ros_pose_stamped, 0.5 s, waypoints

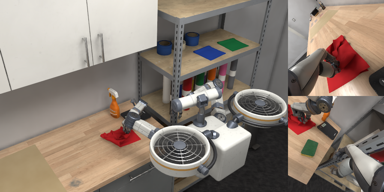R 317 -71 1061, 0 0 -100, 100 5 0, 32, tips 15 24 125, 23 70 126, 6 70 125, -10 40 66, -22 39 60. L 489 210 947, 0 0 -100, -9 -100 0, 0, tips 15 -36 125, 26 -48 125, 6 -51 126, -10 -43 56, -22 -42 51. Camera -921 1076 2326, 68 -48 -55, -58 -81 0
right_pose: {position: {x: 0.3169, y: -0.0710, z: 1.0606}, orientation: {x: 0.690, y: 0.724, z: 0.001, w: 0.002}}
right_gripper: {position: 0.0315}
right_thumb: {thumb_x: 0.0152, thumb_y: 0.0236, thumb_z: 0.1247}
right_index: {index_x: 0.0235, index_y: 0.0701, index_z: 0.1259}
right_middle: {middle_x: 0.0060, middle_y: 0.0701, middle_z: 0.1252}
right_ring: {ring_x: -0.0098, ring_y: 0.0402, ring_z: 0.0659}
right_little: {little_x: -0.0216, little_y: 0.0391, little_z: 0.0596}
left_pose: {position: {x: 0.4888, y: 0.2100, z: 0.9465}, orientation: {x: 0.999, y: -0.046, z: -0.001, w: 0.002}}
left_gripper: {position: 0.0000}
left_thumb: {thumb_x: 0.0151, thumb_y: -0.0361, thumb_z: 0.1252}
left_index: {index_x: 0.0258, index_y: -0.0481, index_z: 0.1250}
left_middle: {middle_x: 0.0060, middle_y: -0.0507, middle_z: 0.1259}
left_ring: {ring_x: -0.0098, ring_y: -0.0426, ring_z: 0.0558}
left_little: {little_x: -0.0220, little_y: -0.0418, little_z: 0.0507}

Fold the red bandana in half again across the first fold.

right_pose: {position: {x: 0.3167, y: -0.0710, z: 1.0613}, orientation: {x: 0.690, y: 0.724, z: 0.002, w: 0.001}}
right_thumb: {thumb_x: 0.0151, thumb_y: 0.0232, thumb_z: 0.1249}
right_middle: {middle_x: 0.0060, middle_y: 0.0700, middle_z: 0.1252}
right_ring: {ring_x: -0.0099, ring_y: 0.0402, ring_z: 0.0655}
right_little: {little_x: -0.0211, little_y: 0.0391, little_z: 0.0590}
left_pose: {position: {x: 0.4881, y: 0.2056, z: 0.9405}, orientation: {x: 0.999, y: -0.047, z: 0.005, w: 0.004}}
left_thumb: {thumb_x: 0.0189, thumb_y: -0.0682, thumb_z: 0.1111}
left_index: {index_x: 0.0188, index_y: -0.0345, index_z: 0.1185}
left_middle: {middle_x: 0.0047, middle_y: -0.0368, middle_z: 0.1175}
left_ring: {ring_x: -0.0099, ring_y: -0.0420, ring_z: 0.0562}
left_little: {little_x: -0.0217, little_y: -0.0419, little_z: 0.0506}
